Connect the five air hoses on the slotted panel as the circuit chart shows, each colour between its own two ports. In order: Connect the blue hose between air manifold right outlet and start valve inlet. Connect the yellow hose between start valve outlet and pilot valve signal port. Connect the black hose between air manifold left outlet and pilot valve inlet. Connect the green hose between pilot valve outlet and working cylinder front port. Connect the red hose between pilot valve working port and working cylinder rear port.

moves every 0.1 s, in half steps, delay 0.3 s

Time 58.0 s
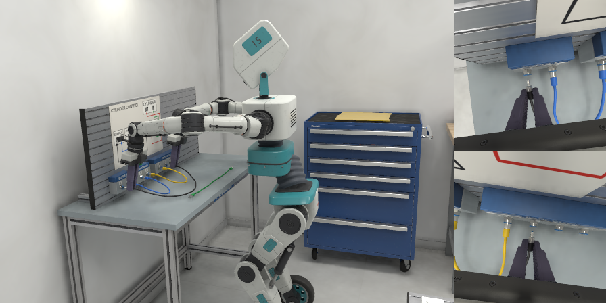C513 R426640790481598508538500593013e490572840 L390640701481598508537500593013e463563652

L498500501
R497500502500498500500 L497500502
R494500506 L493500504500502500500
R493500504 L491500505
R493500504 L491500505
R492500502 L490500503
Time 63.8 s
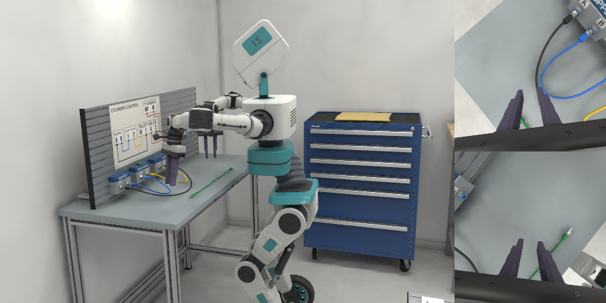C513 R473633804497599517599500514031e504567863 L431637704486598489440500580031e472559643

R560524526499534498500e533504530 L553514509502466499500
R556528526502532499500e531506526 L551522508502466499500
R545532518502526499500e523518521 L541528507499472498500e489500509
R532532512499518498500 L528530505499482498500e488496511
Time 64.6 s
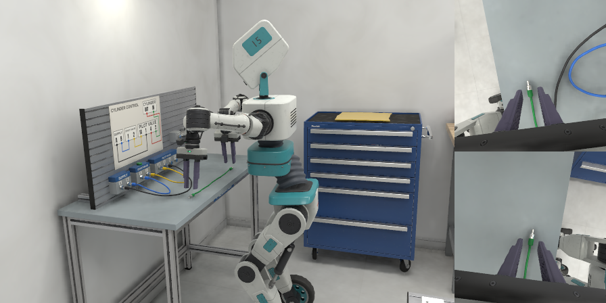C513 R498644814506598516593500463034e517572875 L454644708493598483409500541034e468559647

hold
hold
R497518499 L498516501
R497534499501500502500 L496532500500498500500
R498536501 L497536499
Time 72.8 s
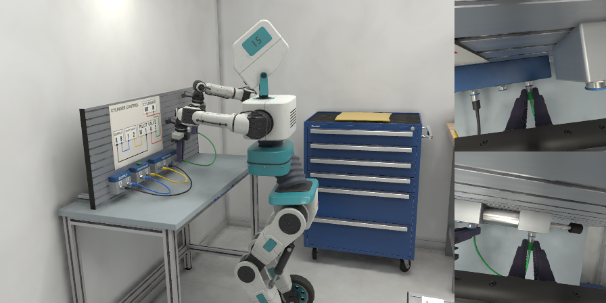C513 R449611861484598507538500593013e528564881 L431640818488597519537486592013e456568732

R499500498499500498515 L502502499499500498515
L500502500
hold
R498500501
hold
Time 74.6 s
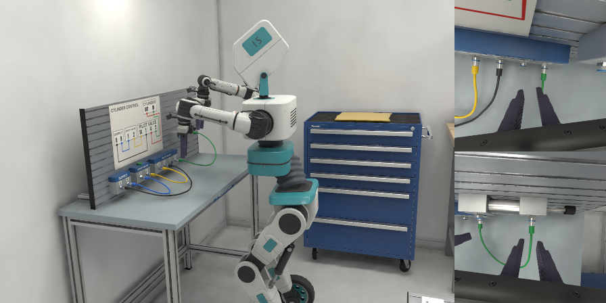C513 R457604857484598508546500589028e532562882 L437631806490599514513487598028e454559722

R519496489500514500500e511490503 L517486453500466491500
R520496491500514500500 L517486453499466489500
R520496491500514500500 L516486454500466488500
R520498491499514498500 L516488454501466490500
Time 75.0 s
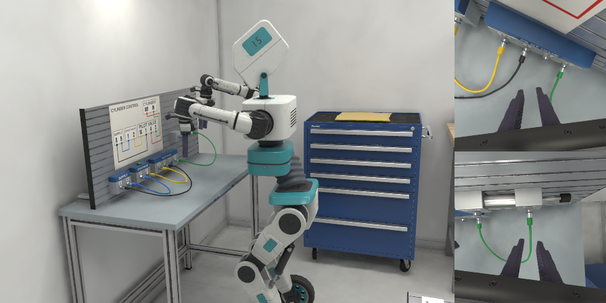C513 R462603855485598510557500582028e534561883 L441627794494599511482488598028e452556714

R522496490499514498500 L516486454502466492500
R522496490500514500503 L516486454502468492500
R520498491500514500500 L516486454501468490500
R520498491499512498500 L514486455504466491500
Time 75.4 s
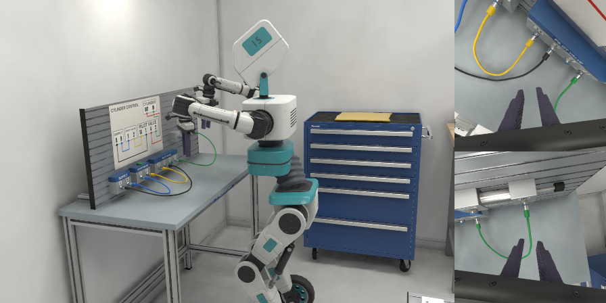C513 R466602853487598511566500575028e536560883 L444624784499599511456490589028e451553704

R520498491499512498500 L514486455504466491500
R520496491502514499500e507488501 L514488455504466491500
R517498493500514500500e506486499 L514488455505466493500
R516498491500514500500 L513488454505466493500
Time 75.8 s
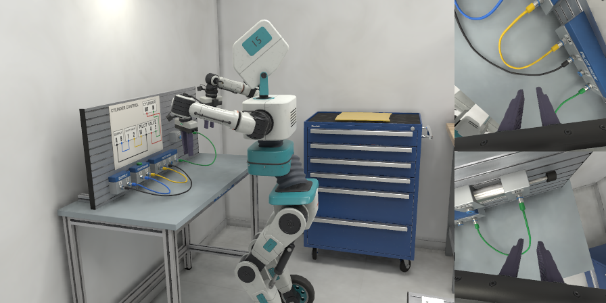C513 R471602850488599512573500568031e537559883 L447621774502599514434491575028e452551691

R517498493500514500500 L510488453505466493500e521492440
R515498494500514500500e506488499 L508488454506466494500
R514500492500514500500e505484497 L507488455506466494500
R512500493500514500500e505486497 L506488453506466494500
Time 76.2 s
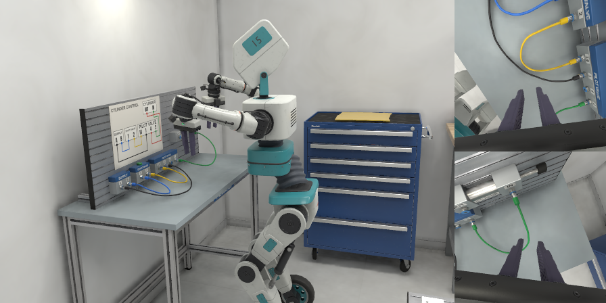C513 R475601848489598514580500560031e538557883 L450618764503598518416493554028e454551678

R510502494499514498500 L506488453507468496500
R510502494499512498500 L504488454507468496500
R510500494500512500500 L504490454509466495500
R509500495500514500500 L501490453510466497500
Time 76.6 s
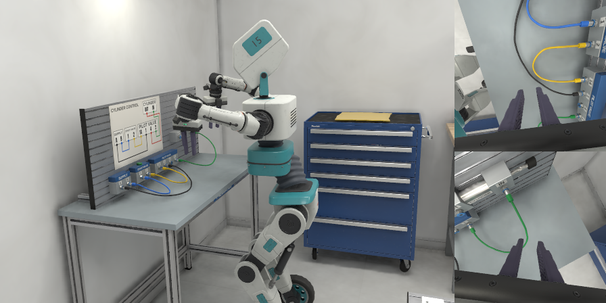C513 R477601847491598515586500552031e540555883 L451616755502597524406494533028e460550664

R506502494500514500500 L500490452508466498500
R504504495500514500500 L498492453506466499500
R505504497500514500500 L497492454506466499500
R505504497500512500500 L498490453508466498500
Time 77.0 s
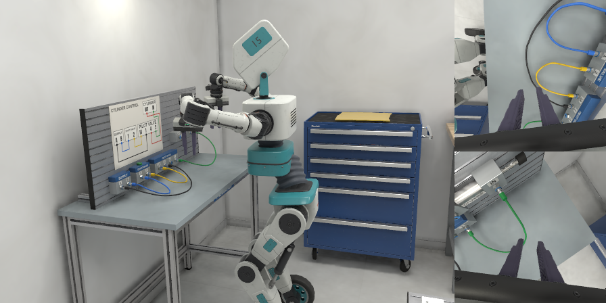C513 R480601846493598516591500541031e539554883 L451613743496595531400495504028e468554650

R502504496500512500500 L496490452509466500500
R502504496500514500503e500488496 L495492450508466502500
R502504496500514500500 L496492452508466502500
R502502496500514500500 L496490452508468502500
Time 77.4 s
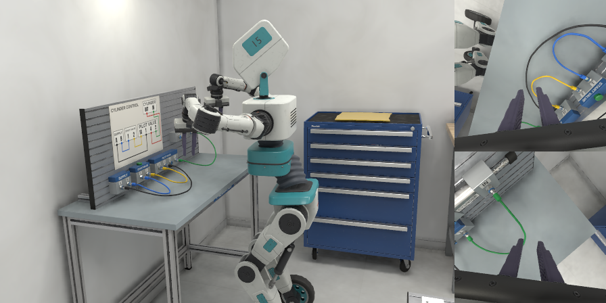C513 R481602845494598517595500532031e539554883 L450611732489593535403497477028e477559638

R503504498500514500500 L496492452507468501500
R503504498500514500500 L494492453506466503500
R503504498500512500500 L496490452506466503500
R502504496500512500500 L496490452506466503503
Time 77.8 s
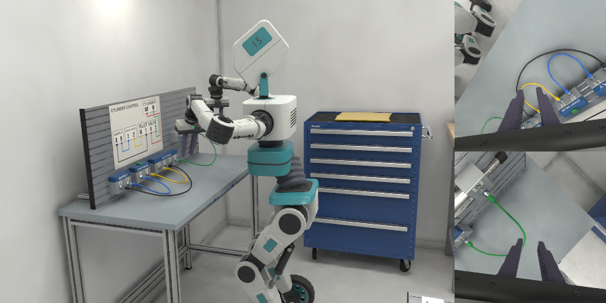C513 R481603844496598517598500521034e538552882 L449609721478590537412498453028e489567629

R502504496500514500500 L496492452506466503500
R502504496500514500500 L495492455506468506500
R502504499500510500500 L496494465505474504500
R502502499500506500500 L498496476502482503500
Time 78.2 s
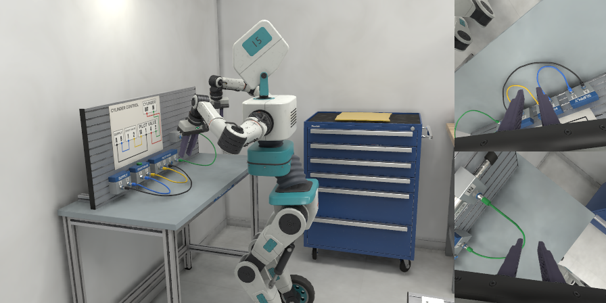C513 R482604843498598517599500511034e538552882 L448607711466587535428499431028e499575624

R500502500500504500500 L499498487501490502500
hold
R500500500
L498500501
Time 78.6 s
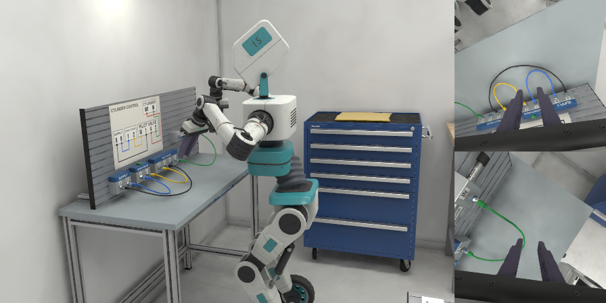C513 R482604843499598517600500504034e537552881 L447606704457585531441500419031e506580622

hold
hold
hold
B499500502
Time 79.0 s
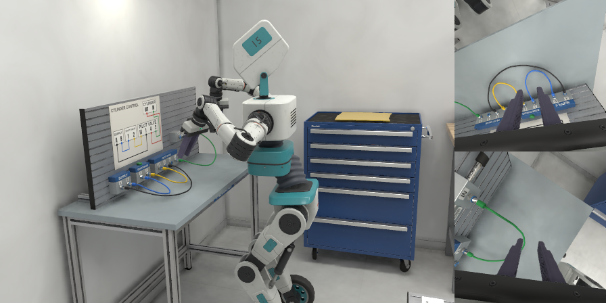C513 R482605843499598517600500504034e537552881 L447606704457585531441500419031e507580622

B498500506
B496500513
B494500520
L501500497 B491500527
R499500498 B489500533
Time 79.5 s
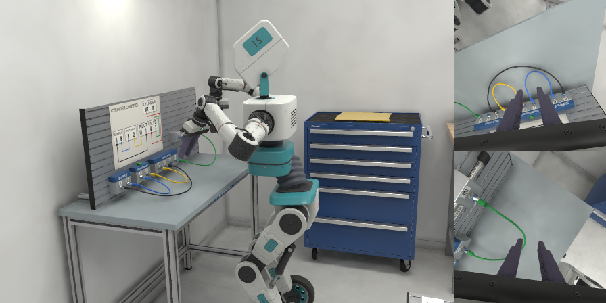C513 R482605842499598517600500505034e536552881 L448606702457585530442500418031e508580621

B487499539
B485499545
B483499550
L502500499 B482499555
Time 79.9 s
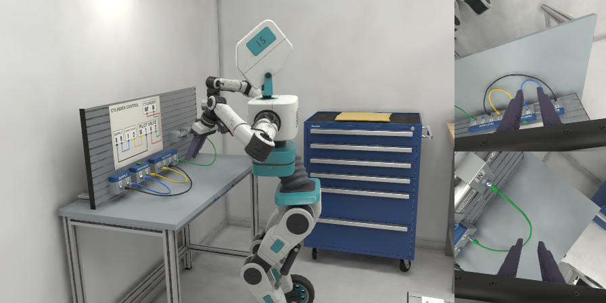C513 R478605833497598517599500514034e529552878 L457606691454585527450500413031e522580617

B480499561
B478499565
B477499569
B476498573
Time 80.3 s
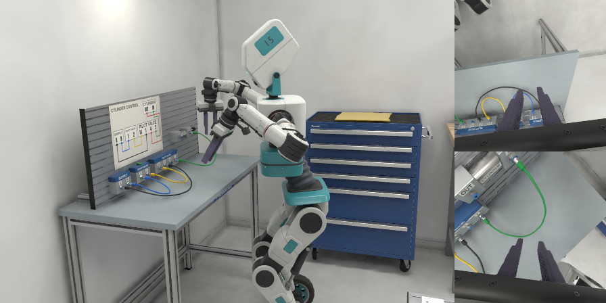C513 R473605818495598517595500530034e517552871 L475606674450585519465500406031e550581612

R499500498 L500500500 B475498576
B475498578
B474498580
L500500500 B473498581
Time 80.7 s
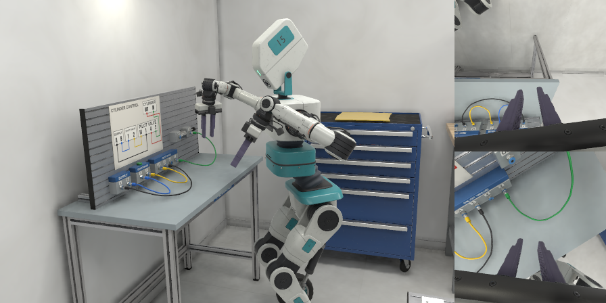C513 R470605796491598515587500550034e503552858 L504606656447585508486500401031e590581612

R501500502500498500500 B473498582
B473498583
R500500500 L500500500 B473498583
B473498581
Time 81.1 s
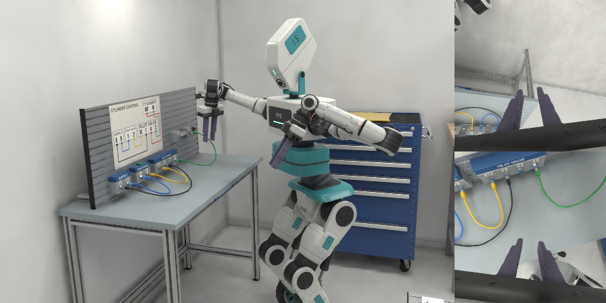C513 R473605771488598513572500570034e489552839 L541606644447585494511500401031e635581622

B473498580
B474498578
B475498576
B477499573
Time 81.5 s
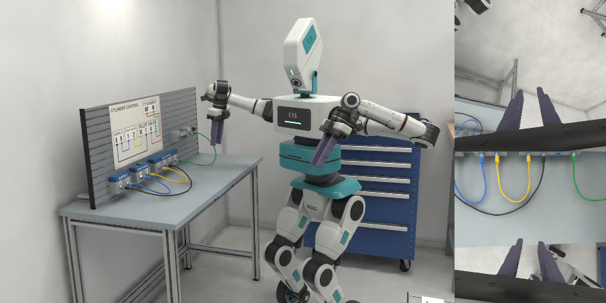C513 R483604747485598509551500586034e481552817 L580606642450585481536500407031e677581644

B478499569
B478499565
B479499561
L498500501 B482499556
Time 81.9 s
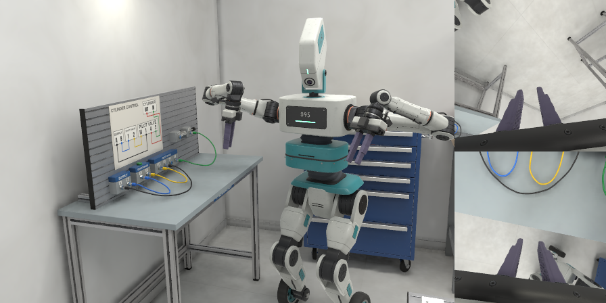C513 R494604731483598506532500595034e478552795 L612606647455585471554500416031e709581674

B484499550
B485499545
R498500501 B487499539
B489500533
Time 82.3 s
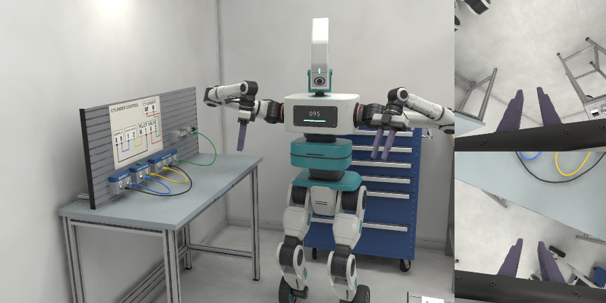C513 R510604716483598502512500599034e480552778 L642606659462585462570500429031e730581702

B491500527
R500500500500502500500 L499500498 B493500521
B496500514
R498500501 L497500499 B498500506
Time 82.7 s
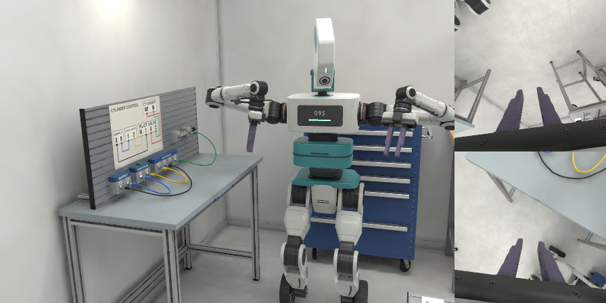C513 R519605710482598500500500600034e483552767 L657606668467585458578500438031e740581723

B501500501
B505500499
B509500499
B513500498
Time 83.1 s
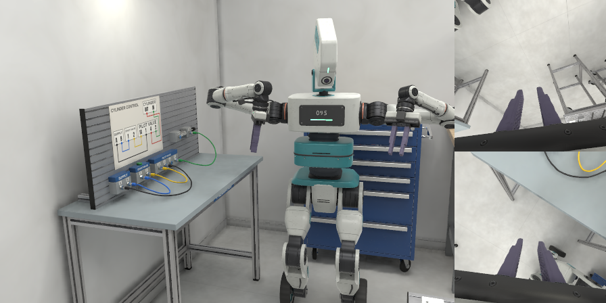C513 R522604708482598500498500600034e484552763 L661606671468585457580500440031e743580730

B518500497
B523500497
B527500497
B531500496
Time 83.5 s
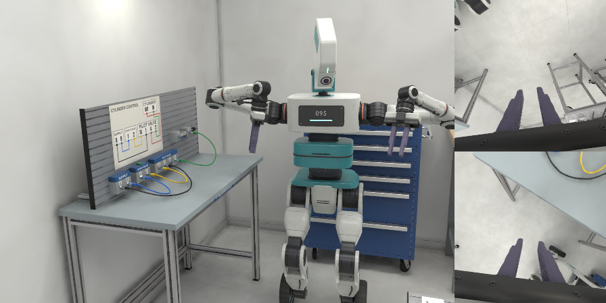C513 R520604704482598500498500600034e483552760 L659606667468585457580500440031e742580726

B535500495
B539500494
B543499494
B547499493
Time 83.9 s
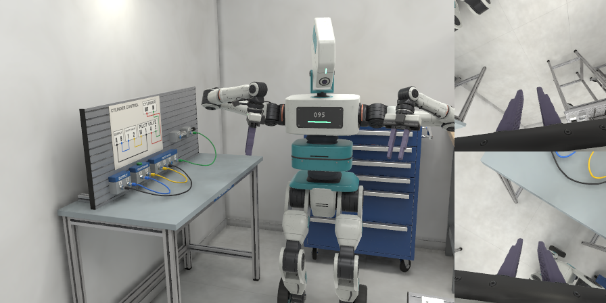C513 R515604694482598500499500600034e479552751 L653606654468585458579500439031e738580714

B550500493
B553500493
B556500492
B559499491
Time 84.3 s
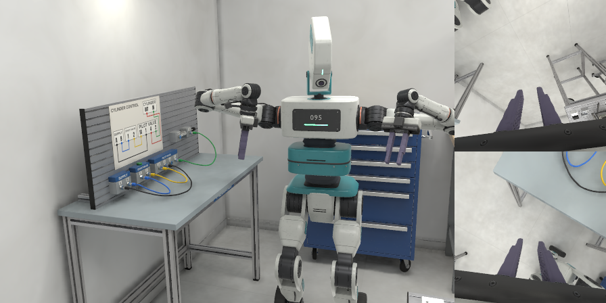C513 R507604677482598500501500600034e472552735 L644606635467585458578500437031e730580693

B562499491
B564500491
B566500491
B568499491
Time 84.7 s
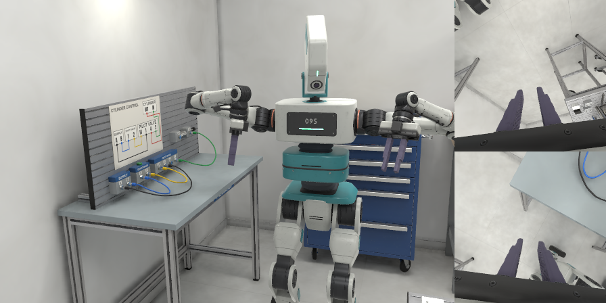C513 R496604656482598501504500600034e463552715 L632606610466585459576500435031e720580667

B570499490
B571499490
B572500490
B573500490
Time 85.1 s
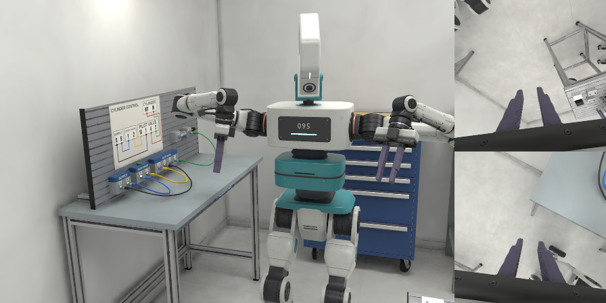C513 R482604631482598501507500600034e451552692 L617606581465585460575500433031e707580636

B573499490
B573499489
B574499489
B574499490
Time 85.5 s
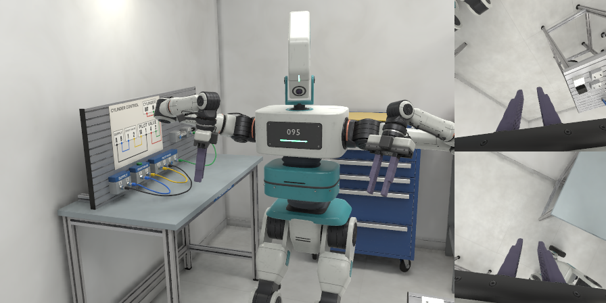C513 R469604608483598502509500600034e438552667 L603606555464585461573500431031e691580603

B573499490
B571500490
B570500490
B569499490
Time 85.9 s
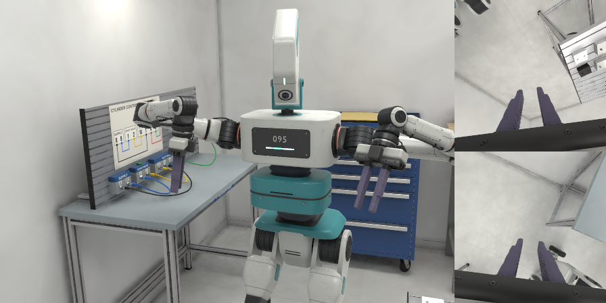C513 R450604578483598502513500599034e423552642 L582606520462585463570500429031e674580570

B567499490
B565500491
B563500492
B561499492
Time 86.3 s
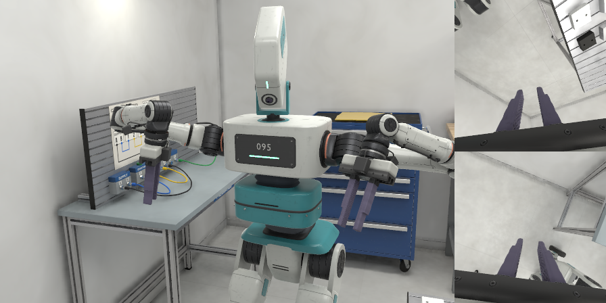C513 R434604554483598503516500599034e409552618 L563606492461585464568500427031e657580538

B558499492
B555500492
B551500492
B548500493
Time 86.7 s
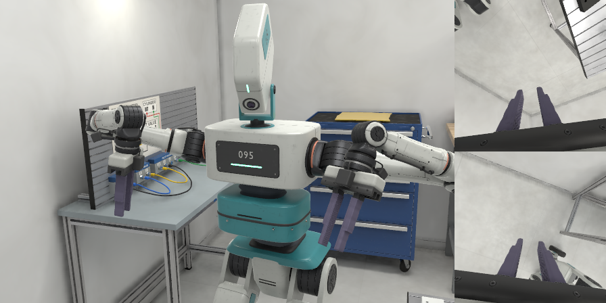C513 R418604533483598504519500598034e395552597 L546606467460585465566500425031e641580511

B545500494
B541500494
B537499495
B533499495
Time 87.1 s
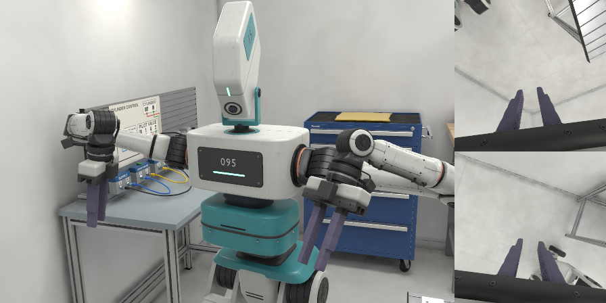C513 R407604518483598504521500598034e383552580 L534606450459585466564500423031e627580488

B530500496
B525500496
B521500497
B516500498
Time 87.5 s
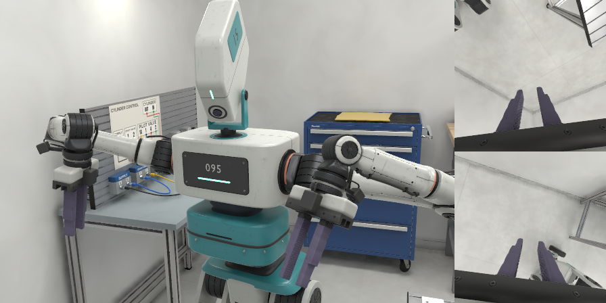C513 R397604506483598504522500597034e374552568 L522606436459585467563500422031e617580472

B512500499
B507500499
hold
B501500498
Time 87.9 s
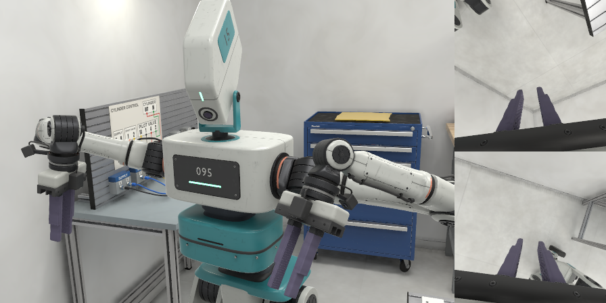C513 R391605498483598504523500597034e369552561 L516606427459585467562500422031e611580463

B501500494
B502500489
B503500485
B505500481
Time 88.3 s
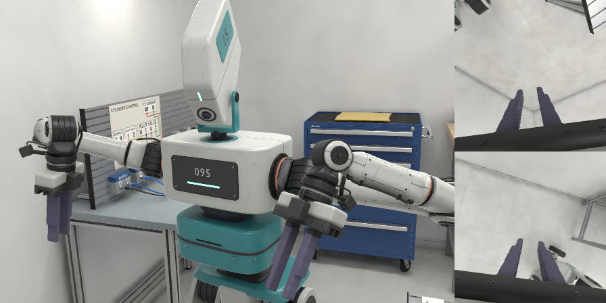C513 R390604498483598504524500597034e368552560 L514606426458585467562500421031e609580461

B506500476
R498502501 L499500498 B506500472
B506500468
L498500501 B507500465
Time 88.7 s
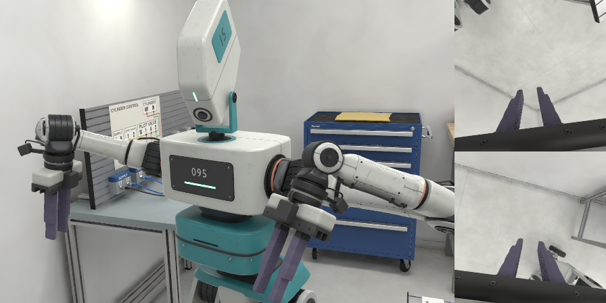C513 R387604502483598505529500596034e368552565 L507606424457585469558500418031e605580455

B509500461
R500500500 B510499456
B510499452
B510500449
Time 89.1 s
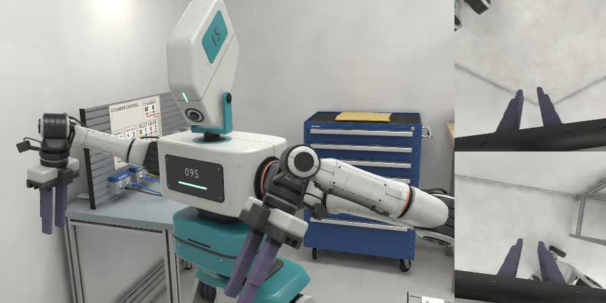C513 R381605511484598507538500592034e369552575 L493606421454585474549500413031e594580443

B511500446
B513499443
B513499440
B513499436
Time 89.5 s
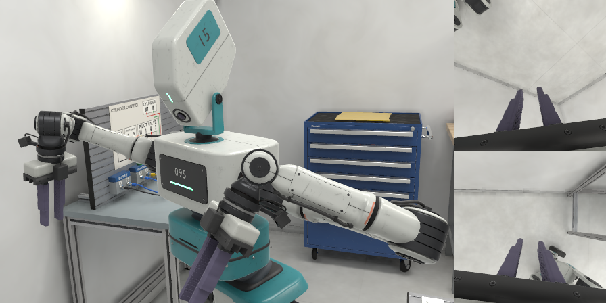C513 R375605526485598509552500585034e373552591 L472606420450585481535500406031e576580426

L500500500 B514499433
B515499431
R498500501 B515499429
B516499426
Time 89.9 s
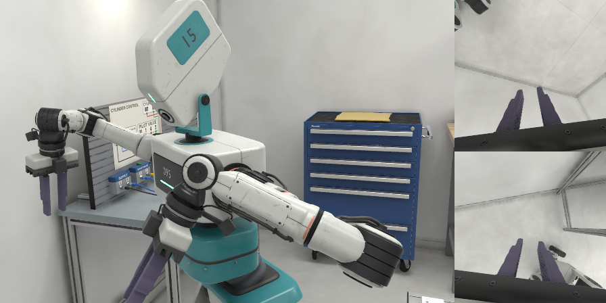C513 R371604545487598512567500574034e380552609 L445606422448585491517500401031e549580410

R501500502 B516499424
B517499422
B517499420
B517499419
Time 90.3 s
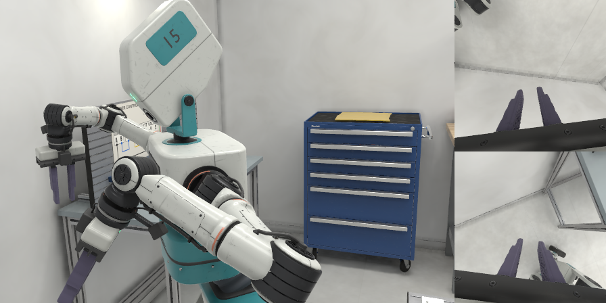C513 R370604569490598514582500557034e393552628 L415606432447585503494500400031e514580397

B517499418
B518498417
B518498416
B518499415
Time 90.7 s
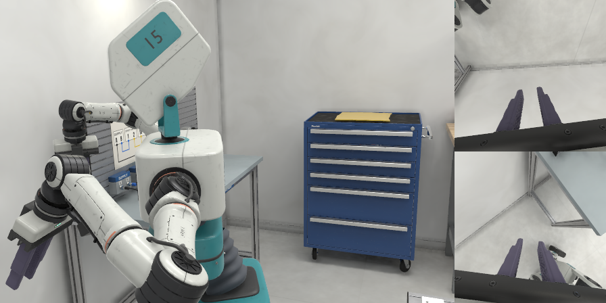C513 R375605594494598516594500535034e412552646 L385606451450585516470500405031e473580392

L501498502 B518499415
B518499415
B518498415
L500500500 B518498415
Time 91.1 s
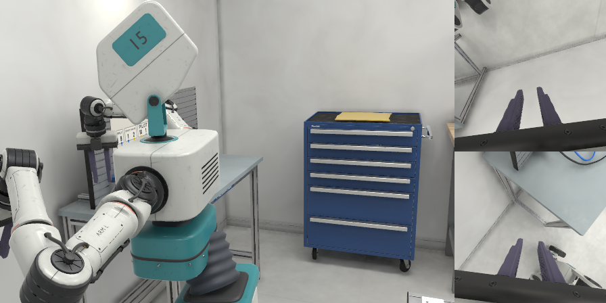C513 R388605619498598517600500509034e437552659 L360606478456585529446500416031e429580398

B518499415
B518499416
B517499417
B517498418
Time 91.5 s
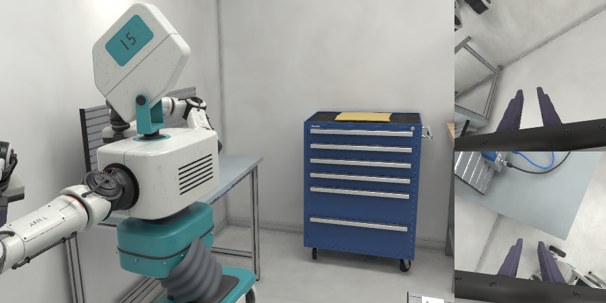C513 R403605637502598517599500486034e464552665 L344606506463585538428500431031e388580415

B517498420
B517499422
B516499423
B516499425
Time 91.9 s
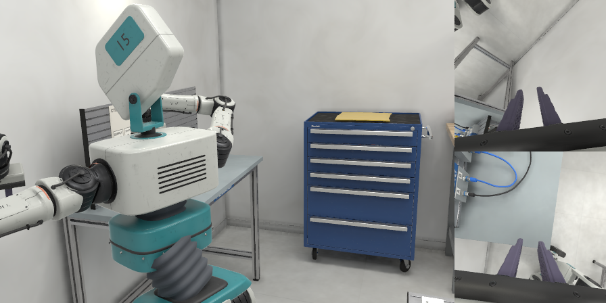C513 R429605654507598516591500458034e491552664 L334606546476585547411500454031e353580442

B516499427
B515499430
B514499432
B513499435
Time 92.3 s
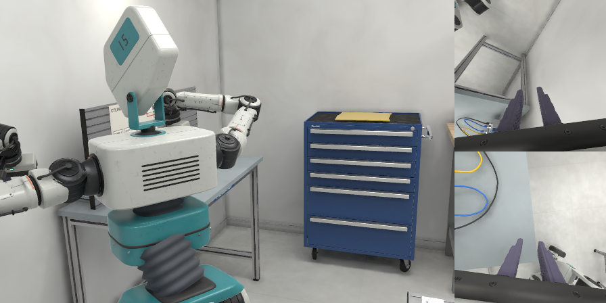C513 R452605662511598514579500438034e516552657 L334606579487585551403500476031e329580474

B513500438
B513500441
L499500498 B512499444
B511499448
